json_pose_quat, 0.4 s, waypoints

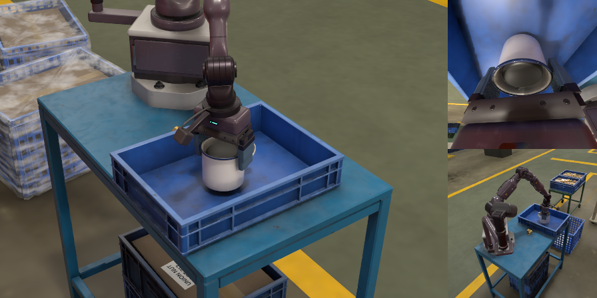R 397 183 82, -7 3 -100, -37 -93 0, 85. Camera 1451 374 791, -82 -15 -55, -18 98 0
{"arm": {"position": [0.397, 0.183, 0.082], "rotation": [0.008, -0.981, 0.189, 0.038], "gripper": 0.085}}

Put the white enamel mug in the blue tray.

{"arm": {"position": [0.397, 0.183, 0.072], "gripper": 0.076}}
